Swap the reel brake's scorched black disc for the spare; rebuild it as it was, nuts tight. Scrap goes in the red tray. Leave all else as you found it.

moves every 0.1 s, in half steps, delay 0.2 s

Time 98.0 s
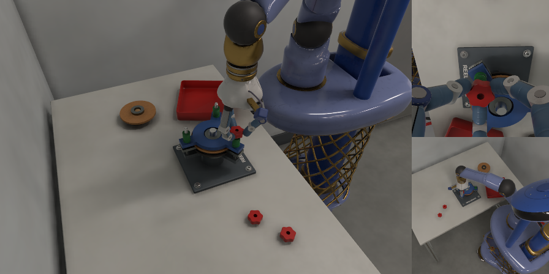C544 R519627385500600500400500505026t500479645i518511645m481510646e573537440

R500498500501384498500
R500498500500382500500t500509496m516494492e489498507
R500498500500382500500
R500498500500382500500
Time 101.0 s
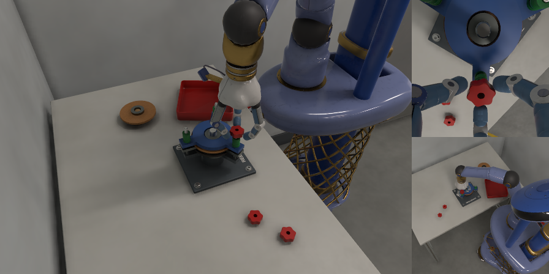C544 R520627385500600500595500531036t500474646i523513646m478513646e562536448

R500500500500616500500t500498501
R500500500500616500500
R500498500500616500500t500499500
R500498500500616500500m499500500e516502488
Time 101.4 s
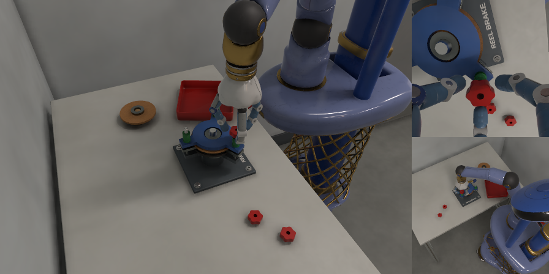C544 R519627385500600500585500447040t500472647i525514646m476514646e564536447

R500500500500616500500
R500500500500616500500
R500500500500616500500
R500498500500616500500
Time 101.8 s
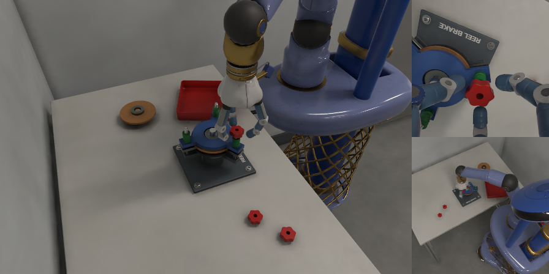C544 R520627385500600500512500401042t500471646i525514646m475514646e567536445

R500498500500616500500
R500500500500616500500e517502486
R500500500500614500500
R500500500500614500500
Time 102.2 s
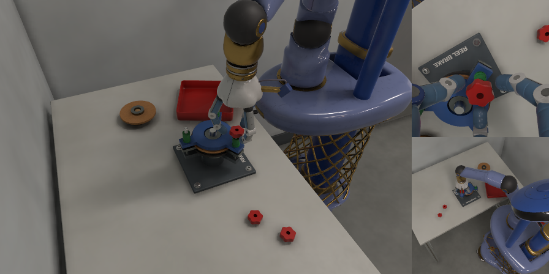C544 R519627385500600500431500428042t500471646i525514646m475514646e569536444

R499500502500616500500
R500500500500616500500
R500500500500616500500e522506484
R500500500500612500500t500502500i498499500m502499500
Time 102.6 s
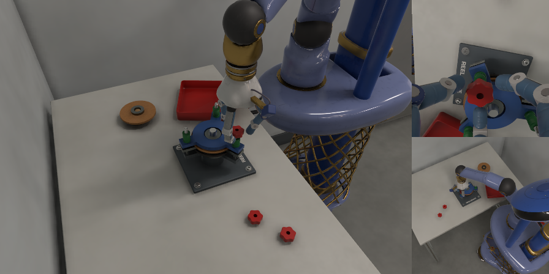C544 R519627385500600500400500507042t500471646i525514646m475514646e572537441

R502500501499596502500t500508500i493497500m507496500
R500500500499574502500t500504500i498499500m503499500
R500498500500542500500t500504499i494497498m506497498
Rt500502500i499499500m502499500
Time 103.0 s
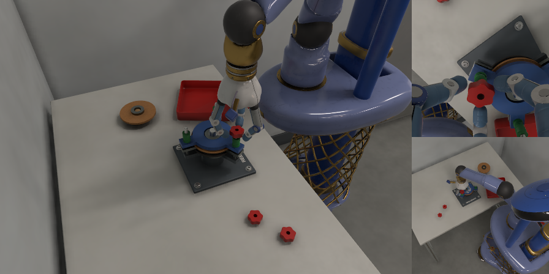C544 R519627385500600500434500575034t500476646i521513646m478512646e576538437

Rt500504501i497498501m503498501
R500500500500494500500t500501501i502501501m499501501
R500500500500470500500t500503498i495497498m505497497
R499500502500440500500t500508496i489493494m512493494
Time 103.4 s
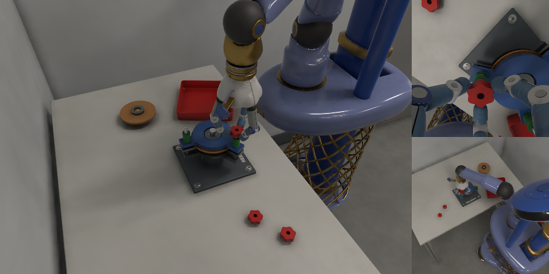C544 R519627385500600500443500582029t500478647i520511647m480512647e577539437

R499500502500414500500t500512494i485491492m517491491
R499498502500394500500m515492493
R500498500500386500500e486496512
R500498500500384500500
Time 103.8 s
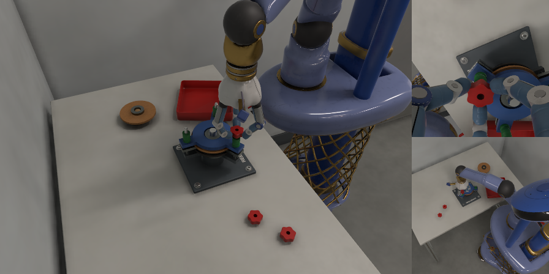C544 R519627385500600500410500543027t500479646i518511645m481511646e575538439

R500496500500384500500i487492494
R498496499500384500500i488492494
R498498499500384500500
R500498500500384500500
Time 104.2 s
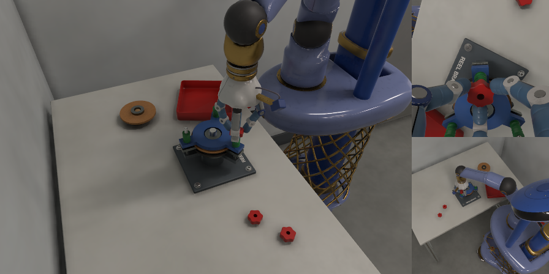C544 R519627385500600500409500458027t500479646i518511645m481510646e571537442

R498496499501384498500e489498507
R498496499501384498500
R500498500500384500500
R500496500500384500500
